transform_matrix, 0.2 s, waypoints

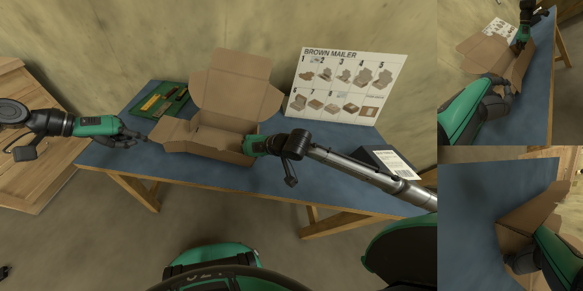R 467 -209 827, 63 -33 -70, 19 94 -27, 4, tips 16 40 123, 19 61 125, 4 56 123, -12 53 119, -28 57 109. L 458 216 915, 8 -19 -98, -32 92 -20, 0, tips 32 -78 94, 29 -110 122, 5 -41 64, -10 -37 59, -22 -37 54. Base. Head -9 43. Camera 138 -11 1277, 62 -11 -77, -15 -99 2
right matrix: -0.755 0.185 0.629 0.467 -0.043 0.944 -0.329 -0.209 -0.654 -0.275 -0.704 0.827; gripper: 0.004; thumb: 0.016 0.040 0.123; index: 0.019 0.061 0.125; middle: 0.004 0.056 0.123; ring: -0.012 0.053 0.119; little: -0.028 0.057 0.109
left matrix: -0.943 -0.324 0.079 0.458 -0.333 0.924 -0.189 0.216 -0.011 -0.205 -0.979 0.915; gripper: 0.000; thumb: 0.032 -0.078 0.094; index: 0.029 -0.110 0.122; middle: 0.005 -0.041 0.064; ring: -0.010 -0.037 0.059; little: -0.022 -0.037 0.054
base: 0.000 0.000 0.000
head: -0.150 0.750

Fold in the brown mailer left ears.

right matrix: -0.775 0.166 0.610 0.465 -0.114 0.912 -0.394 -0.209 -0.621 -0.375 -0.688 0.811; gripper: 0.000; thumb: 0.019 0.071 0.106; index: 0.020 0.042 0.118; middle: 0.004 0.052 0.122; little: -0.027 0.057 0.109
left matrix: -0.944 -0.321 0.077 0.460 -0.330 0.925 -0.187 0.216 -0.011 -0.202 -0.979 0.914; thumb: 0.032 -0.078 0.095; index: 0.029 -0.109 0.121; ring: -0.010 -0.038 0.058
base: 0.000 0.000 -0.001
head: -0.137 0.740
